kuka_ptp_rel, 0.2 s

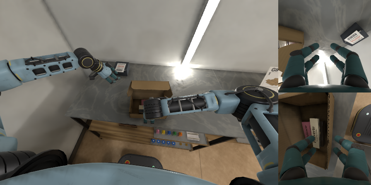R joints 78 24 -103 121 49 -84 -81, 383 -14 88, 37 3 -93, -92 -7 -37, 48, tips 19 -32 131, 19 32 131, -19 32 131, -19 -32 131. L joints 100 62 -109 105 88 -47 -105, 558 215 184, 42 -32 -85, 81 55 19, 27, tips 19 22 131, 19 -22 131, -19 -22 131, -19 23 131. Torso joints 684. Base. Head 7 53. Camera 128 10 616, 60 7 -80, 12 -99 0

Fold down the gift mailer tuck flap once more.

R: PTP_REL {A1 -0.87, A2 -0.34, A3 -0.77, A4 -2.42, A5 -1.00, A6 1.76, A7 -0.96}
R: GRIP(49.0)
L: PTP_REL {A1 -0.37, A2 2.13, A3 -0.45, A4 3.26, A5 -3.96, A6 1.78, A7 5.03}
L: GRIP(28.1)
